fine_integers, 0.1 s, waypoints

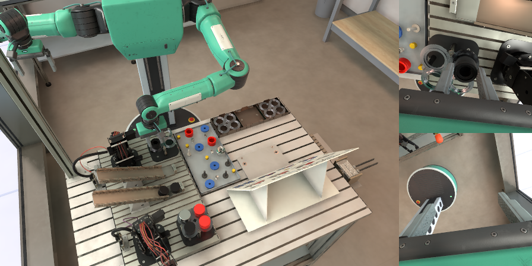R 295 -449 1169, -1 -1 -100, 0 -100 1, 110. L 561 -51 929, 0 0 -100, 18 -98 0, 39. Base. Camera 1331 -14 1926, -61 12 -78, 21 98 -1
29455,-44928,116854,31341,5,-171,11000,56101,-5083,92938,-31256,-2783,48,3898,0,0,0

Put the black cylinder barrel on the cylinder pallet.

29437,-44945,116941,31421,7,-22,11000,56142,-5013,92559,-31266,-2785,27,2834,-1,-3,5
